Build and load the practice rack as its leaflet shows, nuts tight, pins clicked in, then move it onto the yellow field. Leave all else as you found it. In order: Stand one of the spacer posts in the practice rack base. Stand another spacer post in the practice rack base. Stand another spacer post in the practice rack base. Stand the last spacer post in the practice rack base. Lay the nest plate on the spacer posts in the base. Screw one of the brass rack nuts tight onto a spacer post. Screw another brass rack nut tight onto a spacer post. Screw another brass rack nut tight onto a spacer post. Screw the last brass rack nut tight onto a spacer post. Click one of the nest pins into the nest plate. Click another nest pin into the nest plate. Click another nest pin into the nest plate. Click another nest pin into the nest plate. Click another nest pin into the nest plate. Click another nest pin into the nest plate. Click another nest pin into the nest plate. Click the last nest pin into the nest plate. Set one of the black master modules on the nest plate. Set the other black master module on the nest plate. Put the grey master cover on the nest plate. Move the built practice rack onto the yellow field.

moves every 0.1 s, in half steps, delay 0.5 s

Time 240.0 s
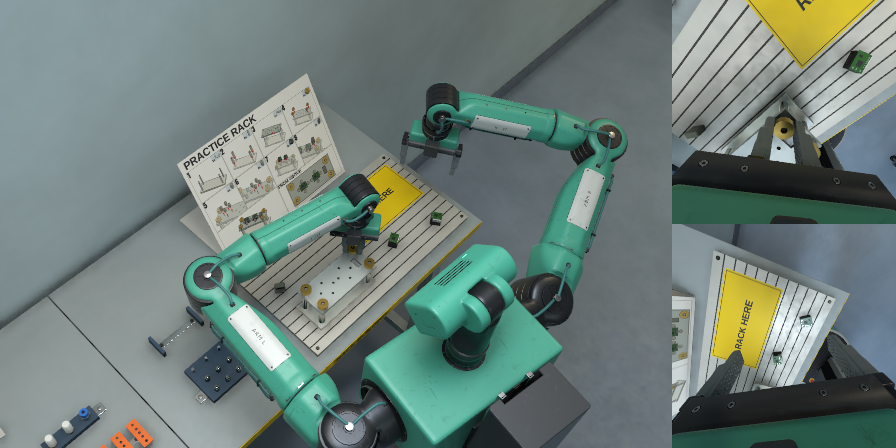C555 R572858543499600500597501475110e662820529 L527882497499600500598501479025e451834443

L501502499499604499500
L501502499501606499500
L501502499501606499500
L501502499500604497500
L501502499500604497500
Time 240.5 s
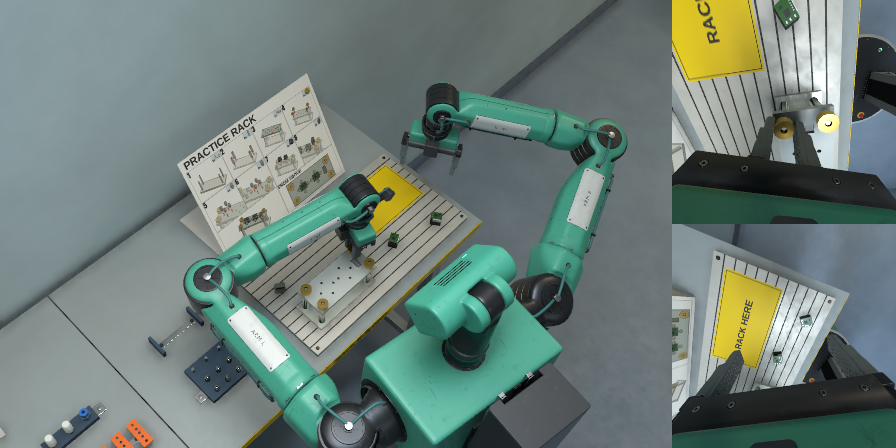C555 R572858543500600500597501475110e662820529 L527882497499600500537501407025e451837443

L503502497501604499500
L503502497501604499500
L503502497500604500500
L503502497500604500500
L503502497500606497500
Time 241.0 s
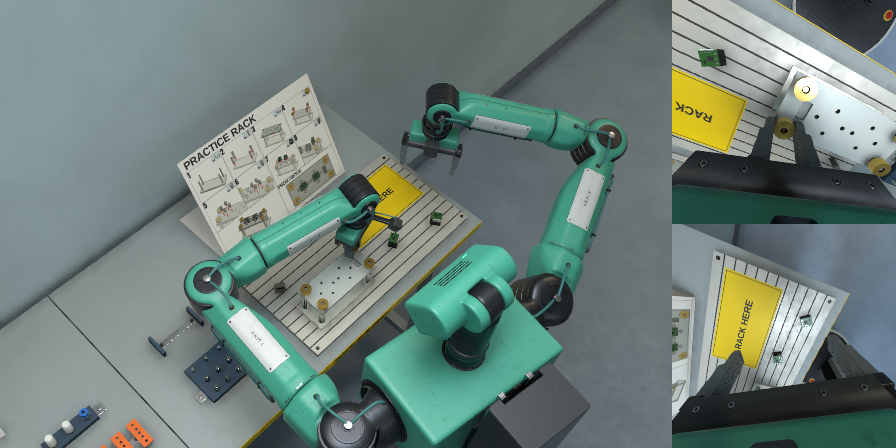C555 R572858543500600500597501475110e662820529 L527882497500600500444500417025e451839443

L503502497500604497500
L503502497501598499500
L503502497500562500500
L503502497499522499500
hold
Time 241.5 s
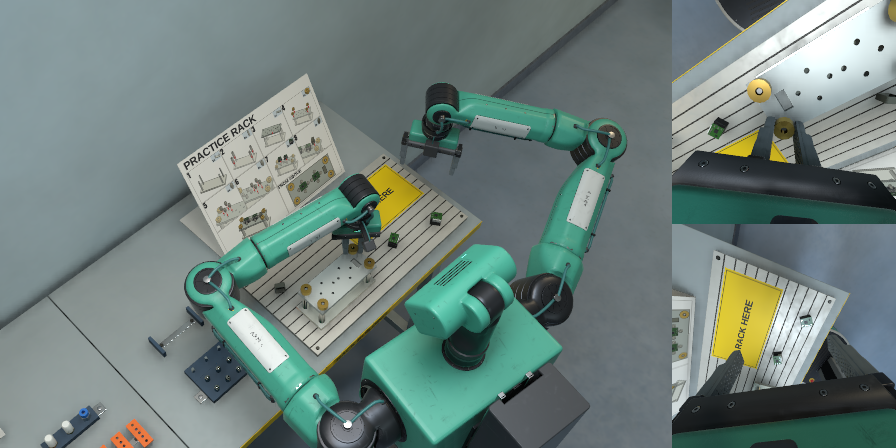C555 R572858543500600500597500475110e662820529 L527882497500600500400500500025e452841444

hold
L500498497500500500500
hold
hold
hold
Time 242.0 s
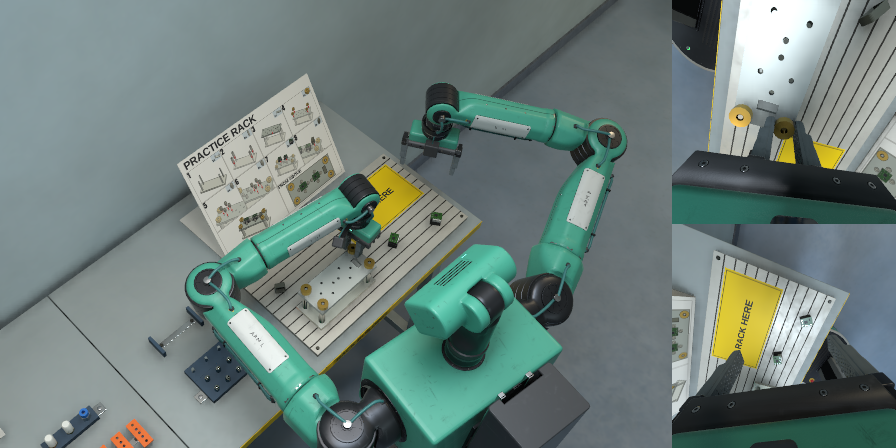C555 R572858543500600500597501475110e662820529 L527882497500600500421500561025e452842444

L500500497500494500515
L503502497500480500510
L503502497500444500500
L500500497500410500500
L498498496500396500500
L498498496500392500500
L500498497500392500500
L500498497500392500500
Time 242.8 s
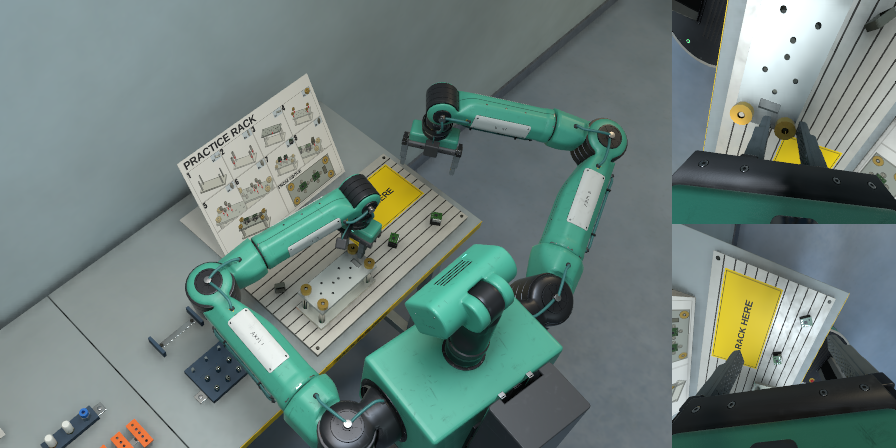C555 R572858543500600500597501475110e662820529 L527882497500600500414500551035e452842444

L500498497500392500500
L500498497501392501500
L500498497501392501500
L500498497500392500500
L500498497500392500500
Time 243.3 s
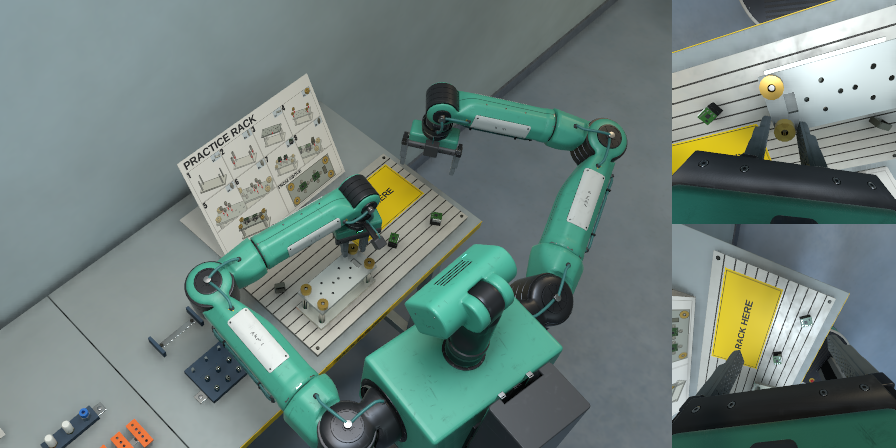C555 R572858543500600500597501475110e662820529 L527882497500600500410500456035e451841444

L499498499500392500500
L500498497500392500500
L500498497500392500500
L500498497500392500500
L500498497500392500500
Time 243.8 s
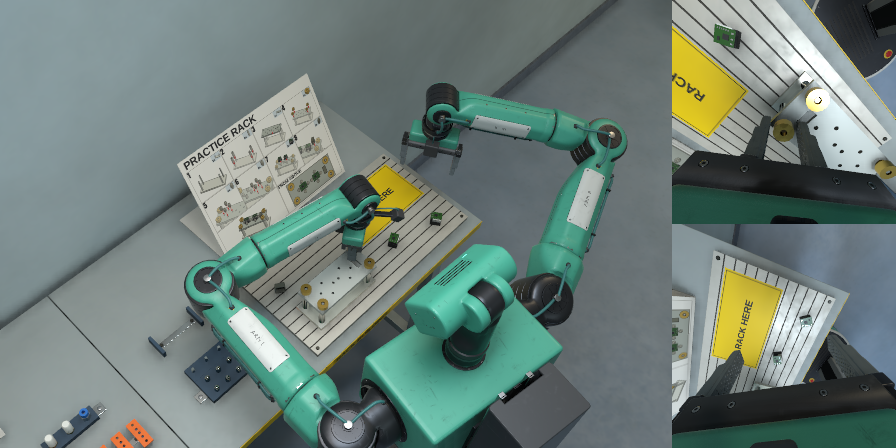C555 R572858543500600500597501475110e662820529 L527882497500600500491500400035e451839443

L500498497501392501500
L500498497501392501500
L500498497500392500500
L500500497500390500500
L500500497499392501500
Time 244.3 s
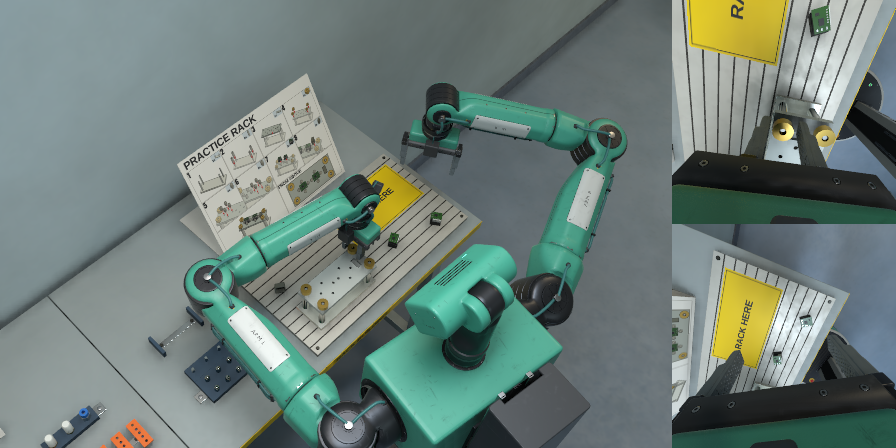C555 R572858543500600500597501475110e662820529 L527882497500600500581500441035e451837443

L500498497500392500500
L500496497500392500500
L498498496500392500500
L500498497500392500500
L499498499500398500500
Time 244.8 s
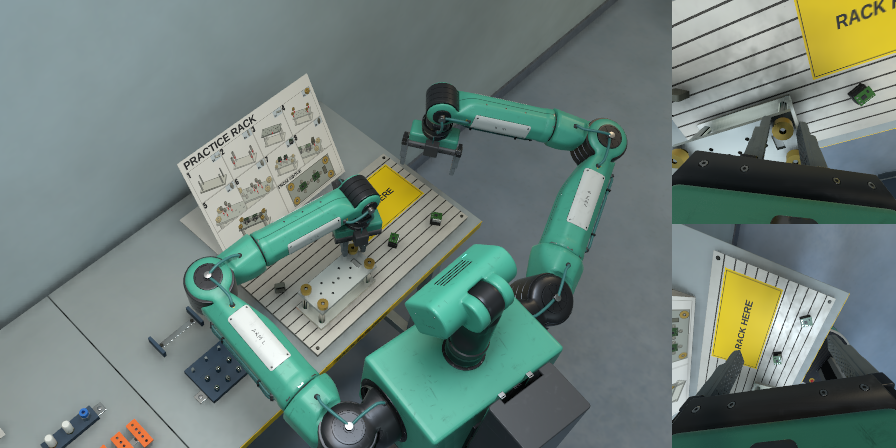C555 R572858543500600500597501475110e662820529 L527883497500600500592500538035e451835443

L499498499500434500500
L500498497500476500466
L500498497500502500500
L500498497500520500500
L500498497500556500500
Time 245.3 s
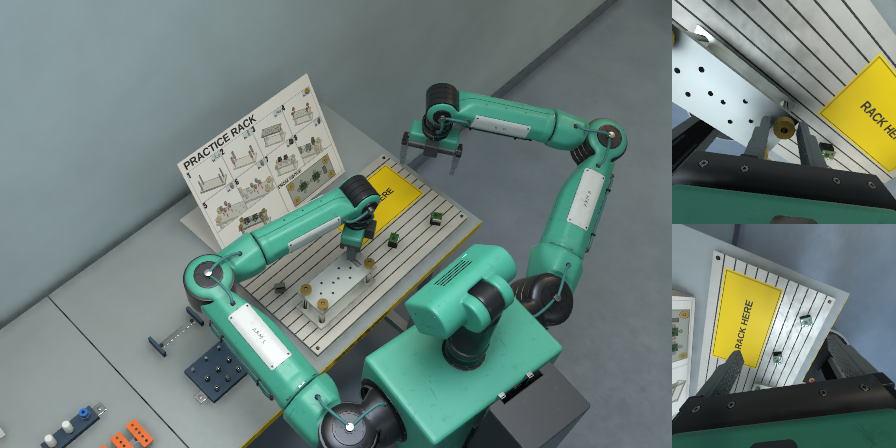C555 R572858543500600500597501475110e662820529 L527882497500600500516500599035e451832443

L500498497500592500500
L500498497500608500500
L500498497500610500500
L500498497500610500500
L501498499501608499500
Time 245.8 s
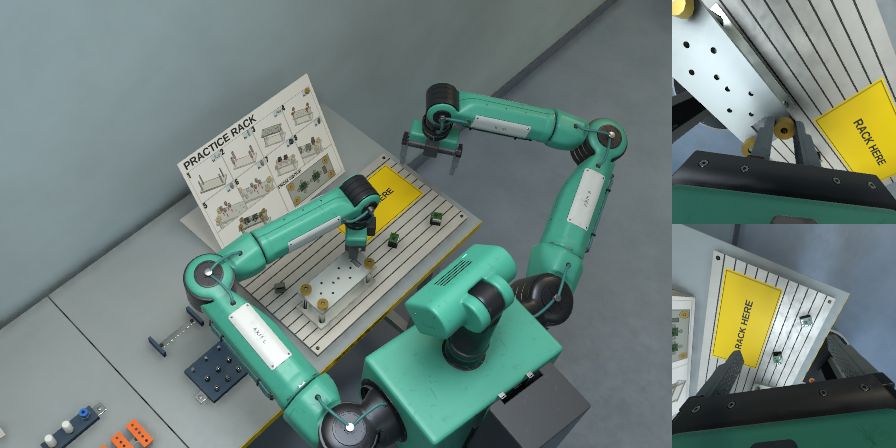C555 R572858543500600500597501475110e662820529 L527882497500600500508500600025e451832443

L501498499501608499500
L501498499500610500500
L501498499500610500500
L503500500500608497500
L503500500500608497500
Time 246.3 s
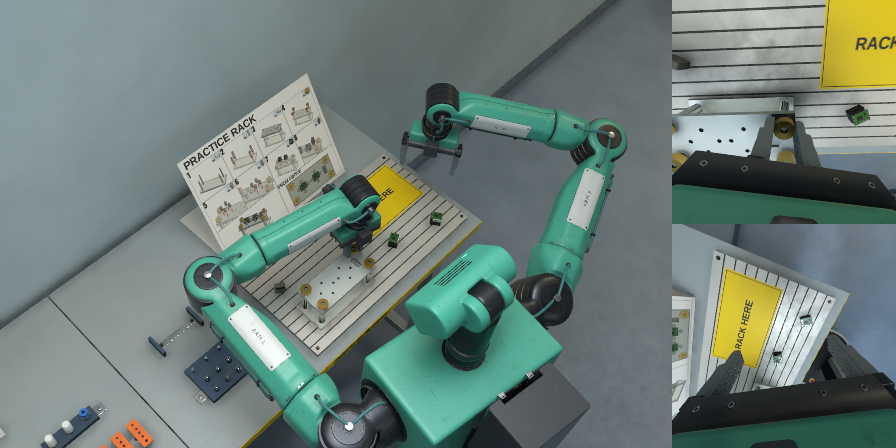C555 R572858543500600500597501475110e662820529 L527882497499600500589501547025e451835443

L503500500501610499500
L503500497501610499500
L503500497501610499500
L503500497500610497500
L503500497500608497500
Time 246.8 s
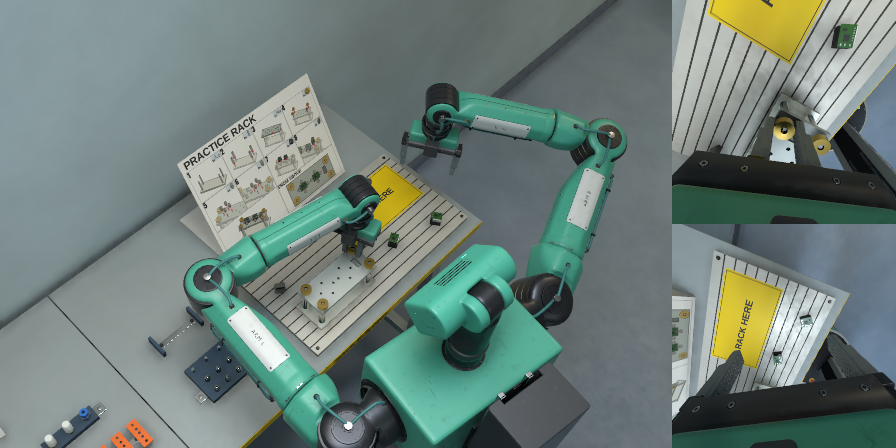C555 R572858543500600500597501475110e662820529 L527883497499600500586500448025e451837443

L503500497501608499500
L503500497500610500500
L503500497500610500500
L503500497500608497500
L503500497500610497500
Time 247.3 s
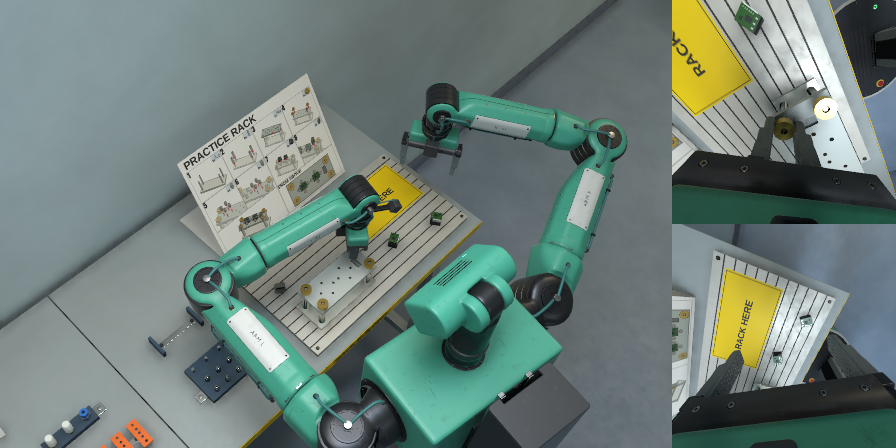C555 R572858543500600500597500475110e662820529 L527883497500600500499500400025e451839443

L503500497500610500500
L503500497501610499500
L503500497501610499500
L501500496500610500500
L501500496499602499500
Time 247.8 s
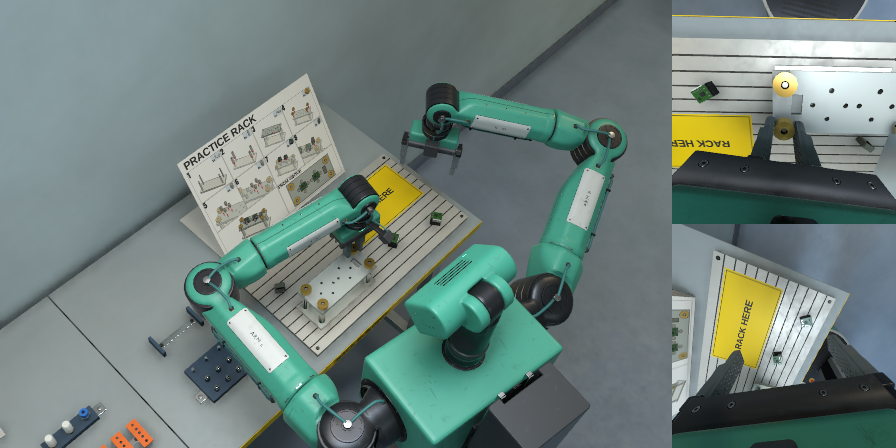C555 R572858543500600500597501475110e662820529 L527883497500600500414500449025e451841444

L501500496499562499500
L501500496500522500500
hold
hold
L501500496501492499515
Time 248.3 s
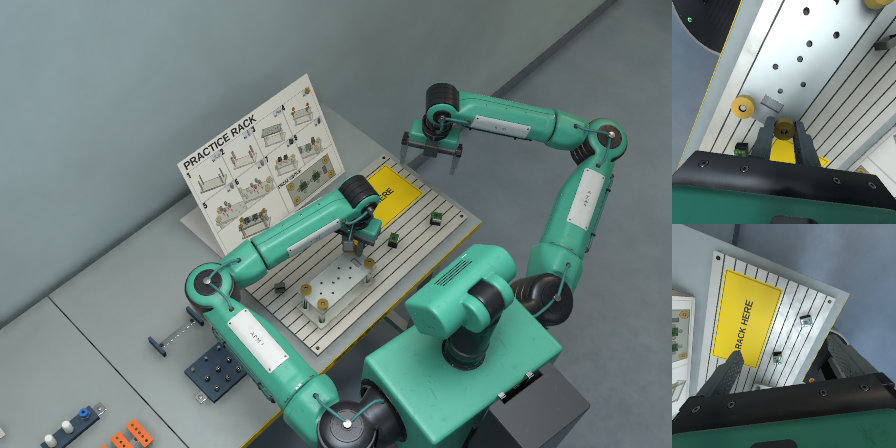C555 R572858543500600500597501475110e662820529 L527883497500600500412500548025e452842444

L501500496500478500510
L501498496500442500500
L500498497500408500500
L499498499500394500500
L499498499500392500500
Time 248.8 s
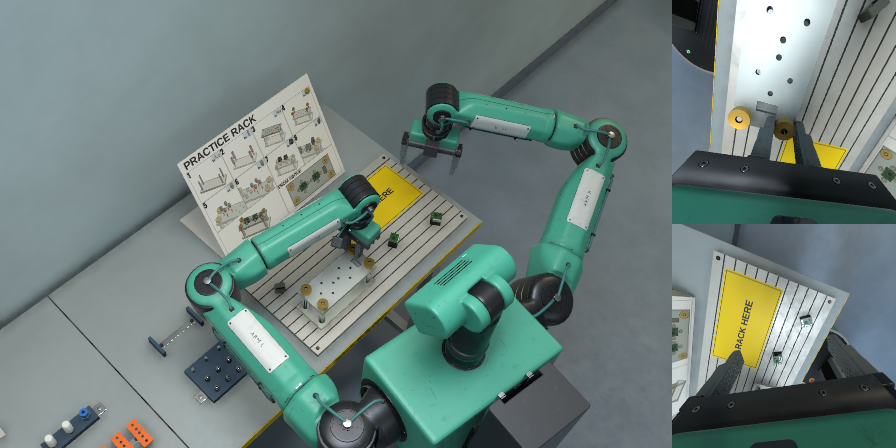C555 R572858543500600500597501475110e662820529 L527883497500600500422500563025e452842444

L500498497500392500500
L500498497500392500500
L500498497500392500500
L500500497500392500500
L500498497500392500500
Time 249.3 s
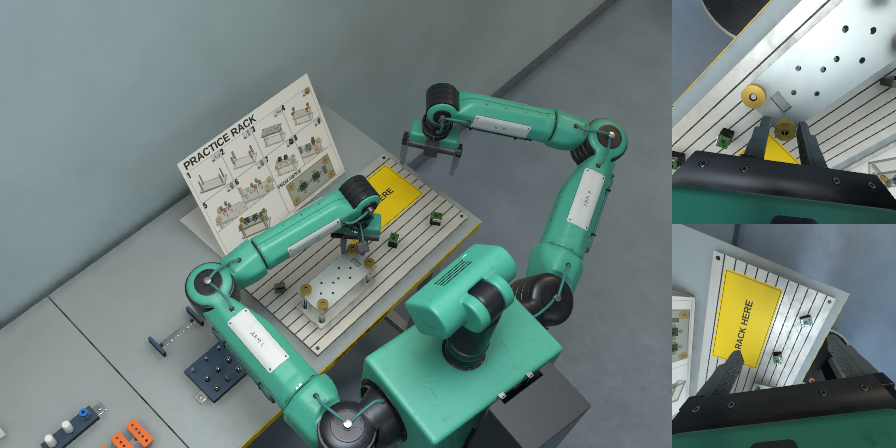C555 R572858543500600500597501475110e662820529 L527883497500600500400500496035e452842444

L500498497500392500500
L500498497500392500500
L500498497501392501500
L500498497500392503500
L500498497500392500500
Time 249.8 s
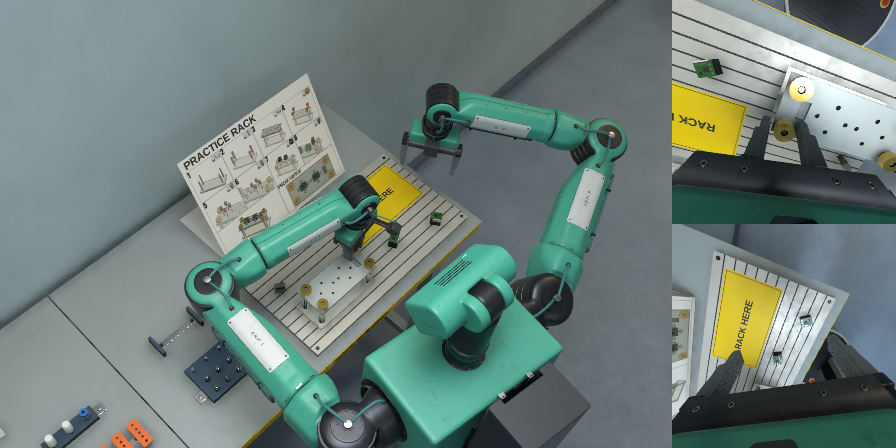C555 R572858543500600500597501475110e662820529 L527883497500600500451500413035e451841444

L500498497500392500500
L498498496500392500500
L500498497500392500500e499490499
L500498497500392500500
L500498497500392500500
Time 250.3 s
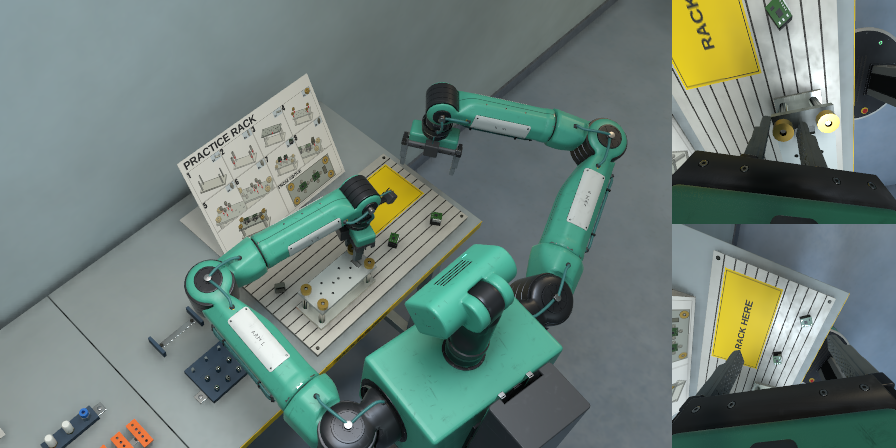C555 R572858543500600500597501475110e662820529 L527883497499600500549500413035e451839444

L500500497500392500500
L499498499499392501500
L500498497499392501500
L500498497501392501500
L500498497501392501500
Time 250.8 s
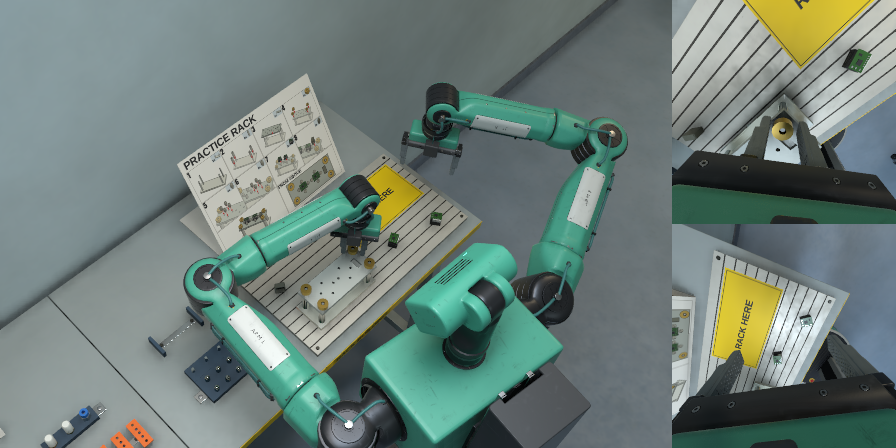C555 R572858543499600500597501475110e662819529 L527883497500600500600500497035e451837443

L500498497500392500500e501484499
L500498497500400500500
L500498497500434500500
L500498497500476500466
L498498496500502500500
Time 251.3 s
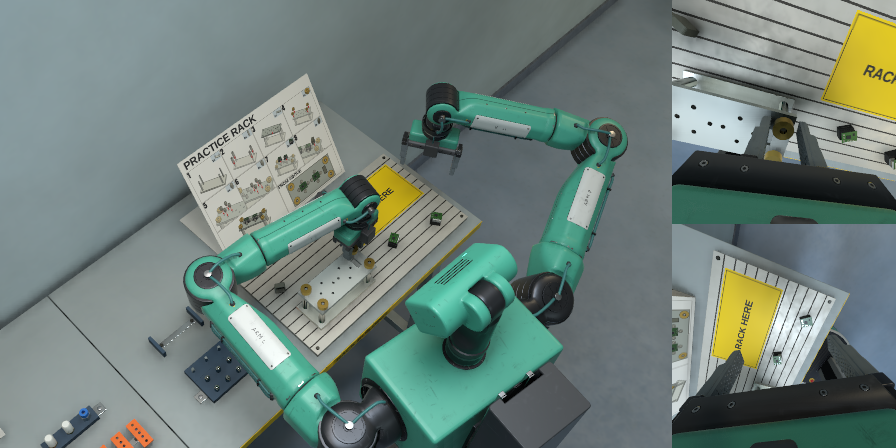C555 R572858543500600500597501475110e662819529 L527883497500600500554500584035e451834443

L500498497500520500500
L500498497500556500500
L500498497500592500500
L500498497500606500500
L499498499500608500500
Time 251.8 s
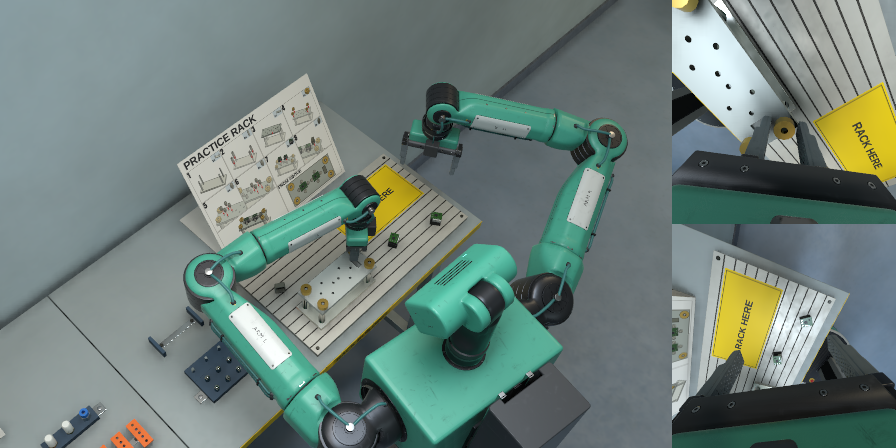C555 R572858543499600500597501475110e662820529 L527883497500600500498500600026e451831443

L499498499499608499500
L500498500499608499500
L500498500501608499500
L500498500501608499500
L501498501501610499500
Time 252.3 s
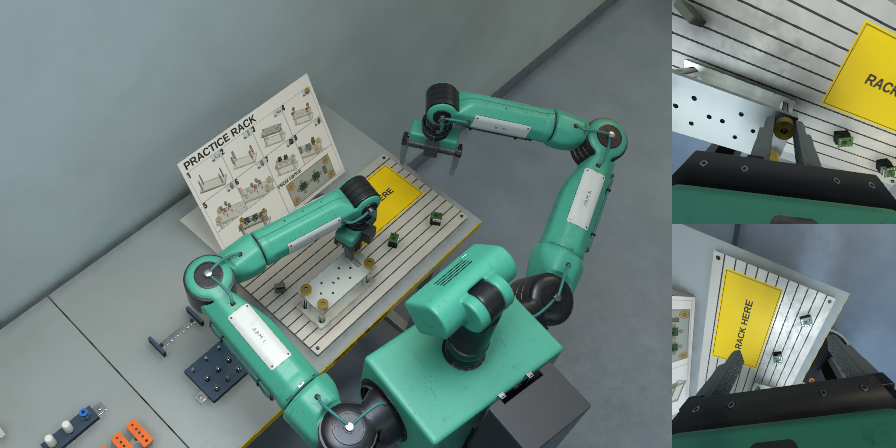C555 R572858543500600500597501475110e662820529 L527883497499600500563500577025e451833443

L503498500501608499500
L503498500501608499500
L503498500500608497500
L504498498500608497500
L504498498500608497500
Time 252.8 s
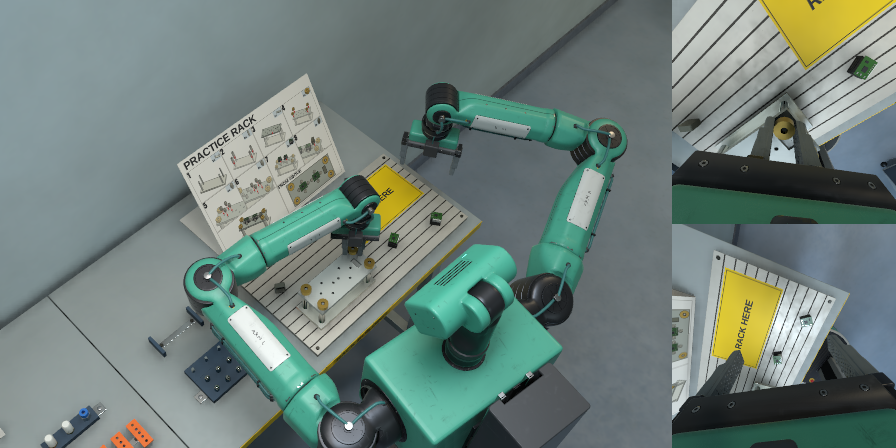C555 R572858543500600500597501475110e662820529 L527883497499600499599501486025e451836443

L504498498500610497500
L504498498500610497500
L506498497500608497500
L504498496500608497500
L504498496500608497500
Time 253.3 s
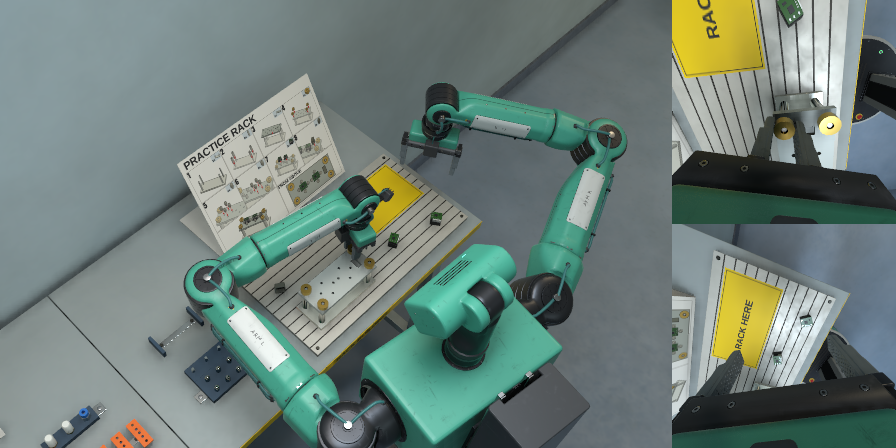C555 R572858543500600500597500475110e662820529 L526883497499600500540500408025e451838443

L503498497501610499500
L501498496501610499500
L501498496500608500500
L501498496500608500500
L501498496499608499500
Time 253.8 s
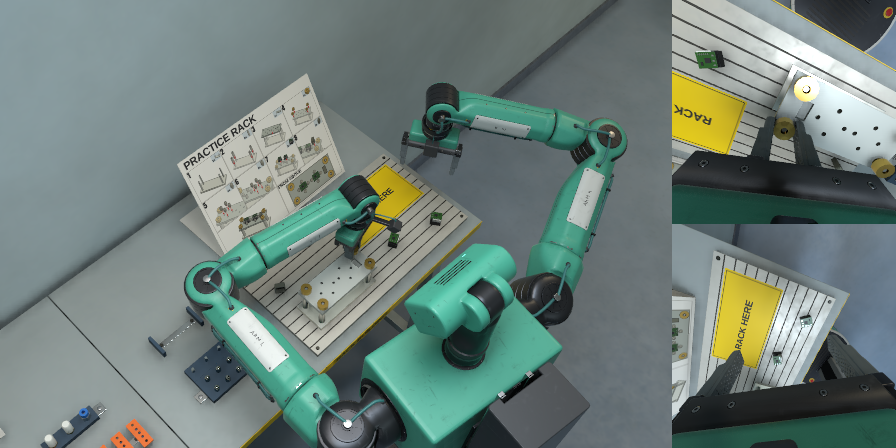C555 R572858543500600500597501475110e662820529 L527883497500600500442500419025e451840444

L500498494499610499500
L500498494500602500500
L498498496500564500500
hold
L498498496
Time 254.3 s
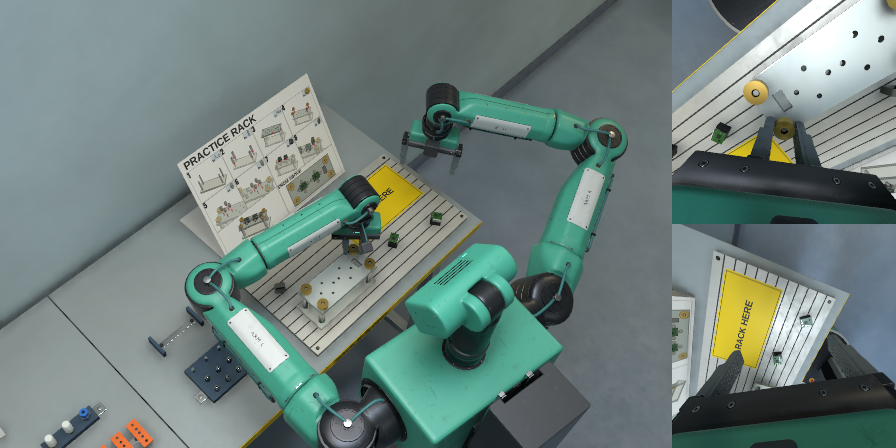C555 R572858543500600500597501475110e662820529 L527883497500600500400500508025e451842444

hold
L498498496500498500515
L498498496500492500509
L498498496500478500500
L500498497500444500500
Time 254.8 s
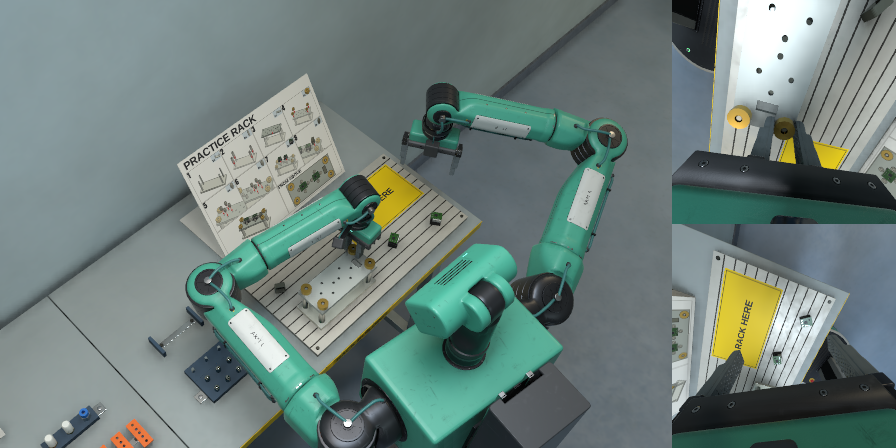C555 R572858543499600500597501475110e662820529 L527883497500600500422500562025e452842444

L500498497500410500500
L500500497500394500500
L500500497500392500500
L500498497500392500500
L500498497500392500500
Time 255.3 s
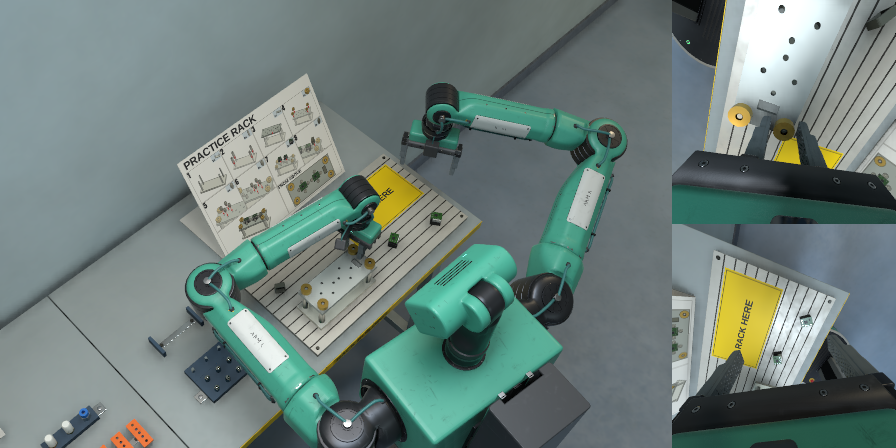C555 R572858543500600500597501475110e662820529 L527883497500600500414500552034e452842444

L500498497500392500500
L500498497500392500500
L499498499500392500500
L499498499500392500500
L500498497500392500500
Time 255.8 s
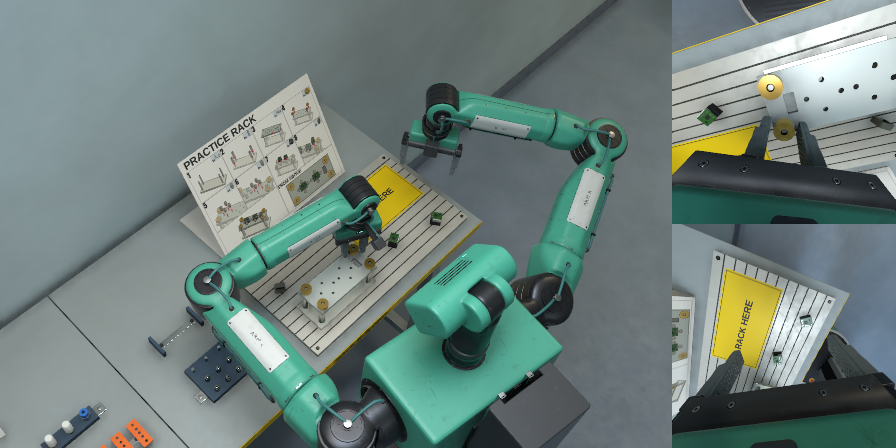C555 R572858543500600500597501475110e662820529 L527883497500600500410500456034e451841444

L500498497500392503500
L500498497500392503500
L500498497500392500500
L498498496500392500500
L498498496500392500500
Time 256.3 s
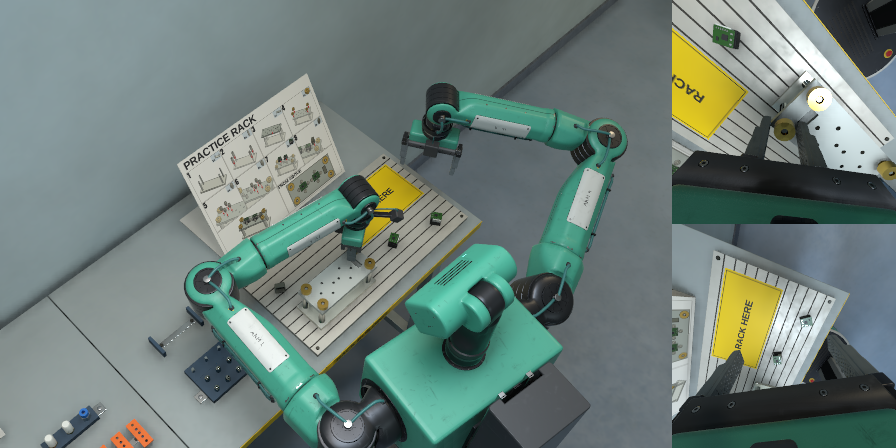C555 R572858543500600500597501475110e662820529 L527883497500600500490500400034e451840444

L500498497500392500500
L500498497500392500500
L500498497501392501500
L500498497501392501500
L500498497500390500500
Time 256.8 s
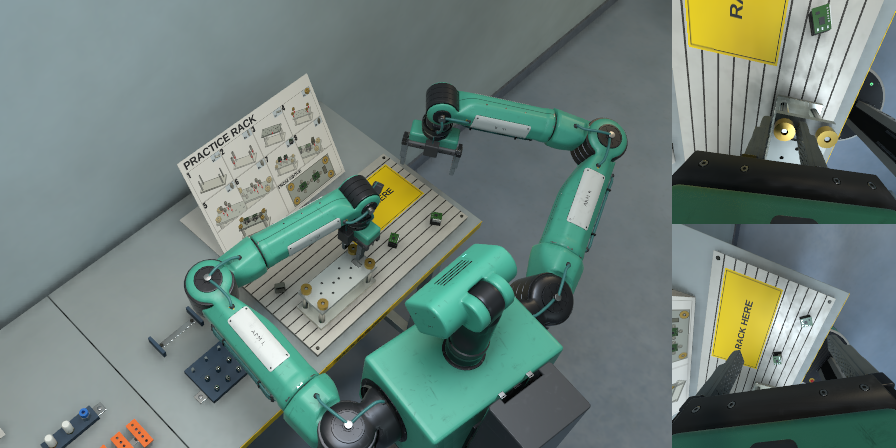C555 R572858543500600500597501475110e662820529 L527883497500600500580500440034e451838443

L500498497500392500500e504484501
L500498497499392501500
L500498497500392500500
L500498497500392500500
L500498497500398500500
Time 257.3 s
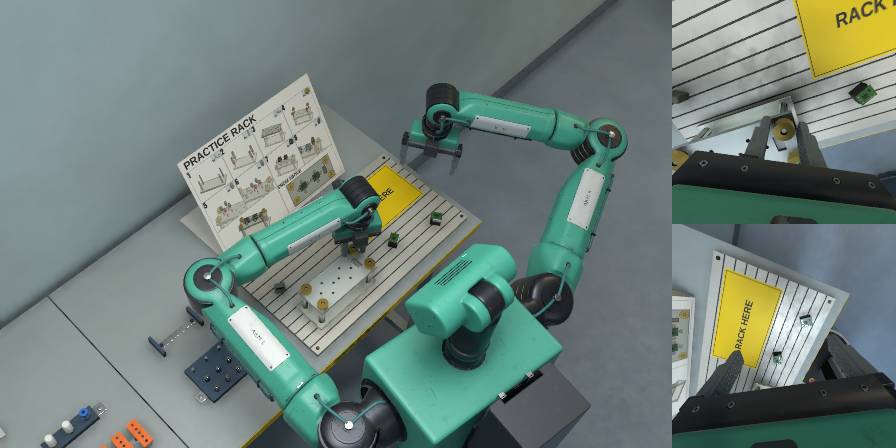C555 R572858543500600500597501475110e662820529 L527883497500600500593500537034e451837443

L500498497500434500500
L500498497500476500466
L500498497500502500500
L500498497500520500500
L500498497500554500500
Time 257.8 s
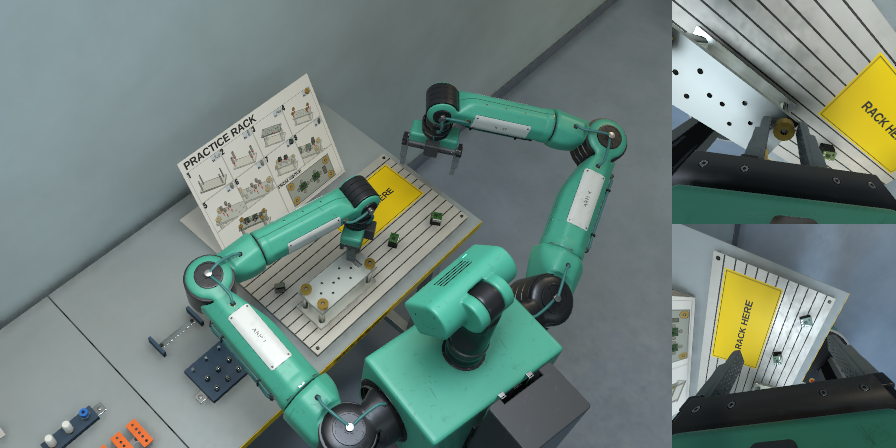C555 R572858543500600500597501475110e662820529 L527883497500600500517500599034e451833443

L500498497500586500500
L500498497500598500500
L500498497500600500500
L499498499500602500500
L499498499500602500500
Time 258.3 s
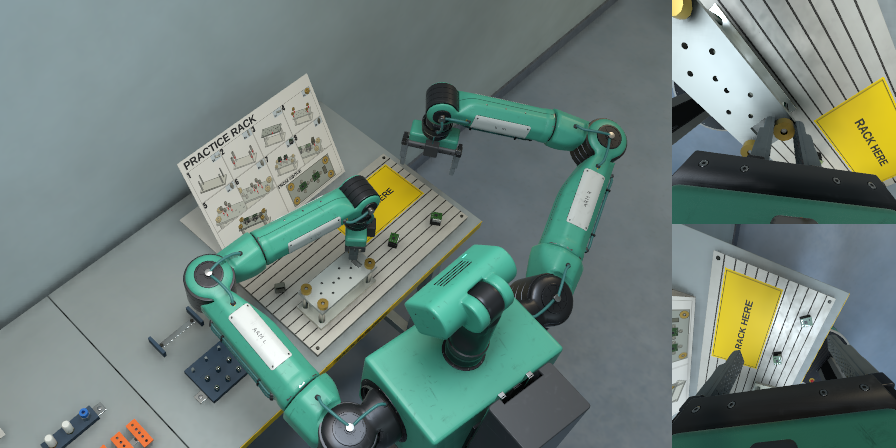C555 R572858543500600500597501475110e662820529 L527883497500600500509500600025e451832443

L499498499501600499500
L500498497501600499500
L500498497500600500500
L500498497500600500500
L500498497501602499500
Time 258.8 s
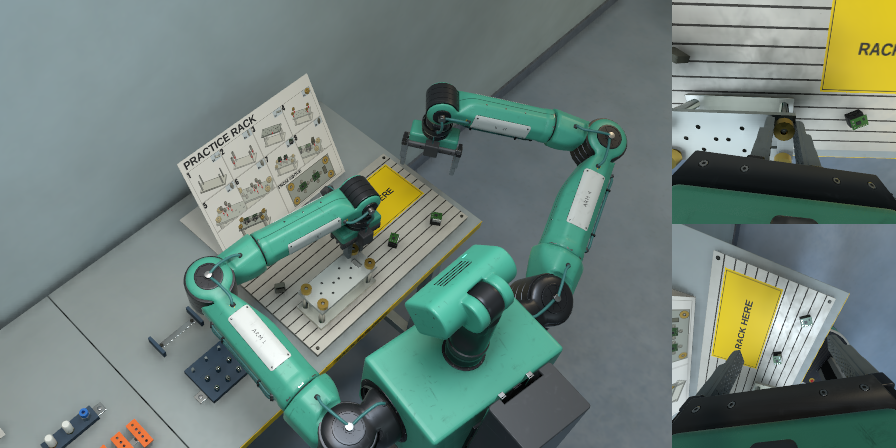C555 R572858543499600500597501475110e662820529 L527883497499600500585501552025e451835443

L500498497500602497500
L500498497499602499500
L500498497500600500500
L500498497500600500500
L500500497501602499500
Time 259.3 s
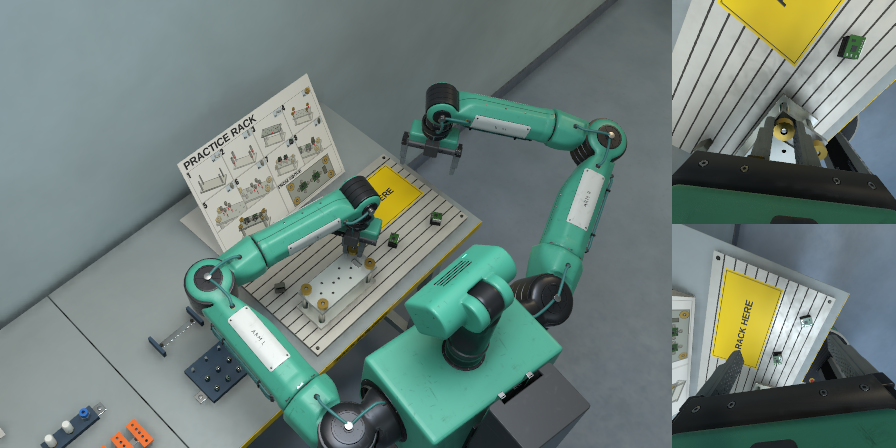C555 R572858543500600500597501475110e662820529 L527883497499600500592501461025e451837443

L500500497501602499500
L500500497500602500500
L500500497500600500500
L500500497500600500500
L500500497500602500500
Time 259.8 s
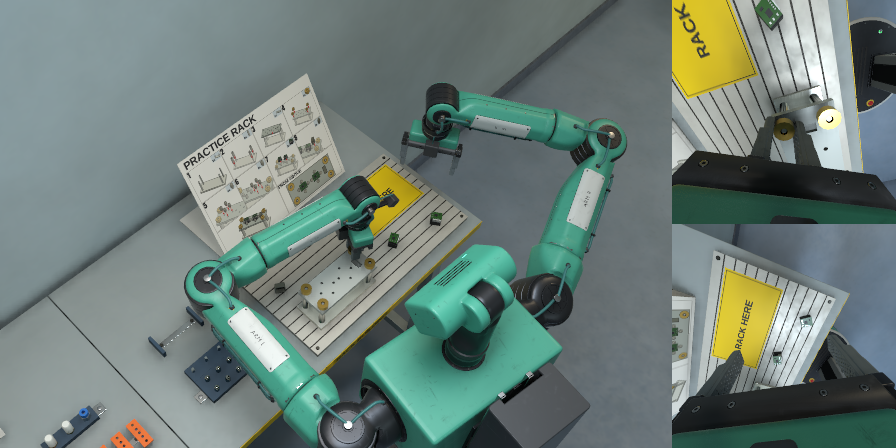C555 R572858543500600500597501475110e662820529 L527883497500600500521500402025e451839443

L500500497500600500500
L500500497500592500500
L500500497499584499500
L500500497499576499500
L500500497501568499500
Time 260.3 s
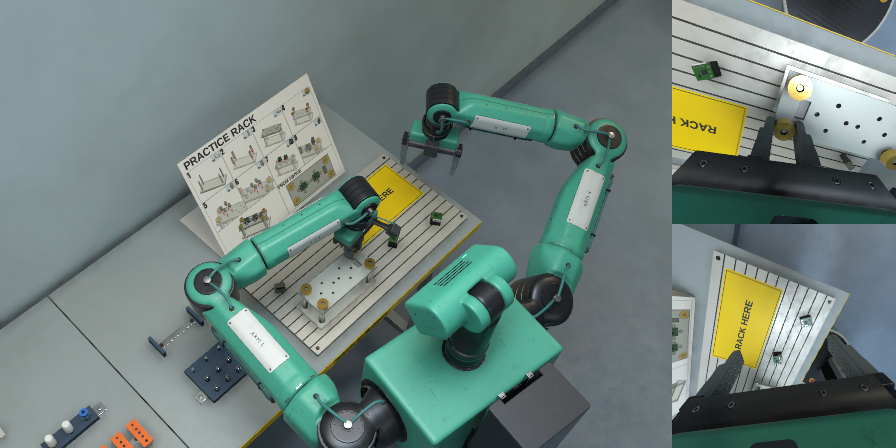C555 R572858543499600500597501475110e662820529 L527883497500600500432500426025e451841444

L500498497501560499500
L500498497500548500500
L500498497500528500500
hold
hold
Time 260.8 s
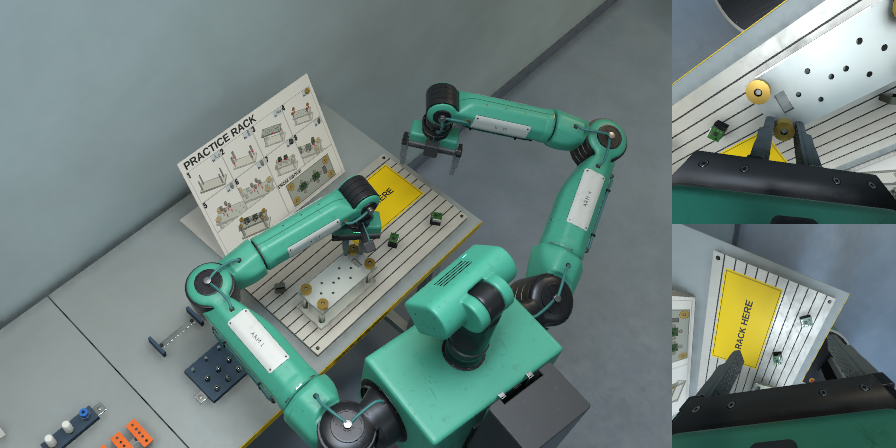C555 R572858543500600500597501475110e662820529 L527883497500600500400500498026e452842444

hold
hold
L498498496
hold
hold
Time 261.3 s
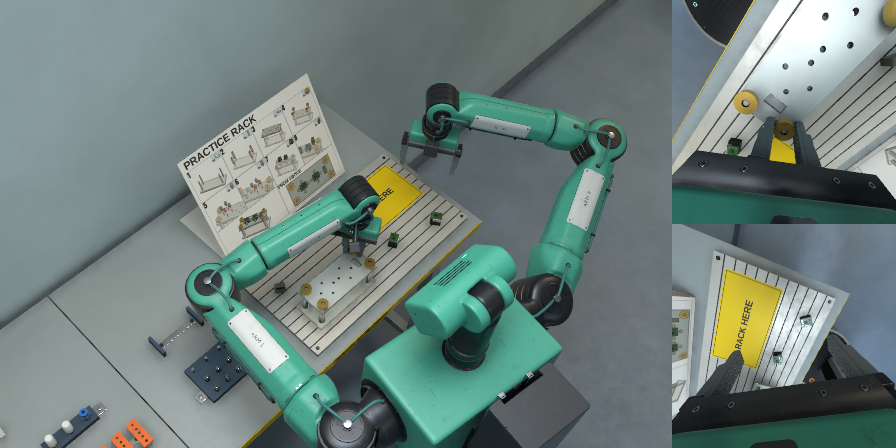C555 R572858543500600500597501475110e662820529 L527883497500600500403500526025e452842444

hold
L498498496500520500500
L498498496500536500500
L498498496500528500500
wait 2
L499498499500502500514
L499498499500502500511
hold
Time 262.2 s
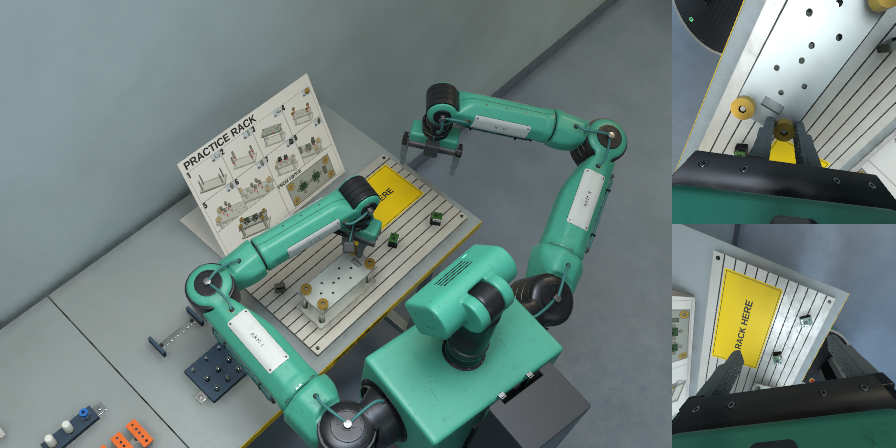C555 R572858543499600500597501475110e662820529 L527883497500600499408500540025e451843444

hold
L500496497
L498478496
L495460493501494499488
L476458476503470500500e476458476
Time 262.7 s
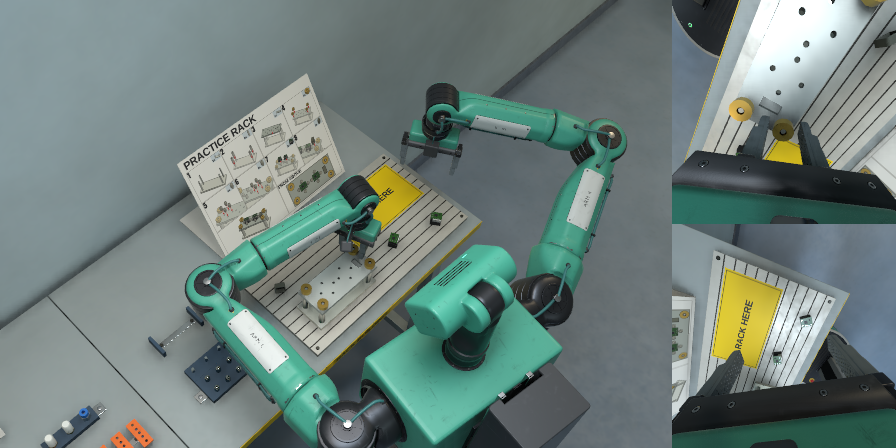C555 R572858543500600500597501475110e662820529 L527883497500600499409500542036e451843444

L456464457501444501500e458440454
L441480446500430500500e446462440
L438494443499424499500e445490436
L437498445499424499500e450496436
L438498446499424501500
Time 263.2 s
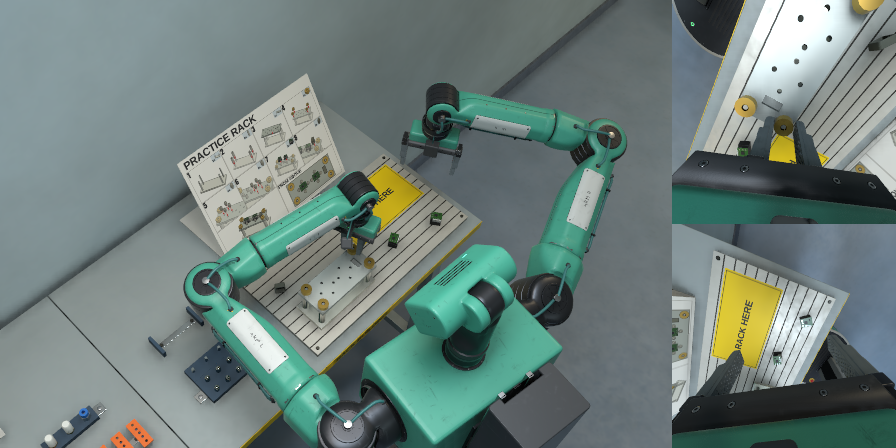C555 R572858543499600500597501475110e662820529 L526878496501600500408501538024e451841443

L439498445499424501500
L439498445500424500500
L438498443500424500500
L438498443499424501500
L438500443499424501500e468496419
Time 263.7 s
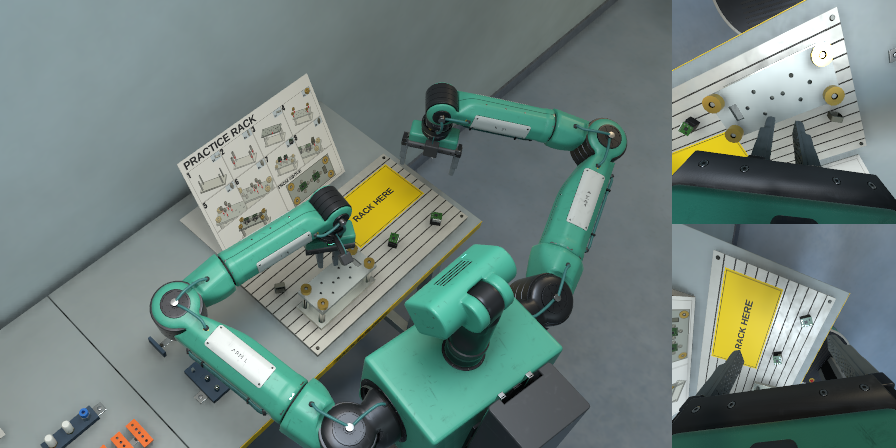C555 R572858543500600500597500475110e662820529 L510875482501600500404501472024e437832427

L439500445500424500500e471496414
L439498445500422500500e475496412
L439498445500424500500
L438498443499424499500
L438498443497424500500
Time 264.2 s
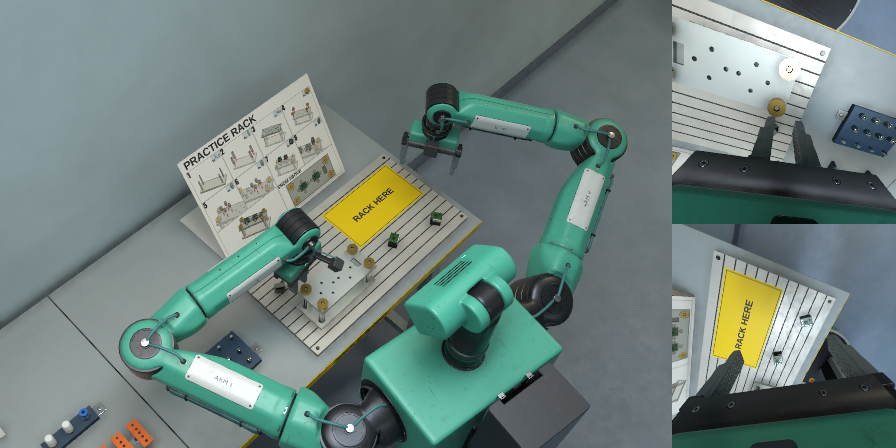C555 R572858543499600500597501475110e662820529 L493875467500600500447500415024e426831406

L439498445499424501500
L441504446499426501500
L448530453500434500500e501514422
L457556461500448500500
L475568477499470501500
